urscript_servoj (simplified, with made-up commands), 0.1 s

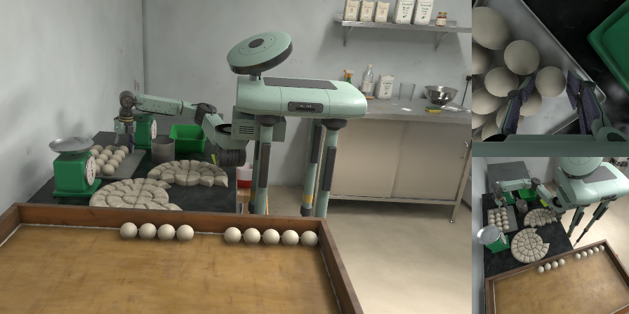R joints 74 99 -79 92 -84 95 64, 728 -252 28, 12 -2 -99, -70 -71 -7, 60. Torso joints 618. Base. Camera 216 1521 717, -1 -93 -36, -100 -1 6
servoj([1.2974, 1.7235, -1.3724, 1.6058, -1.4648, 1.6545, 1.1097])
rq_move(127)
set_torso([0.618])
set_base([0.000, 0.000, 0.0000])

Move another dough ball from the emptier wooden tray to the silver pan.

servoj([1.2854, 1.7762, -1.3281, 1.5711, -1.4161, 1.7009, 1.1037])
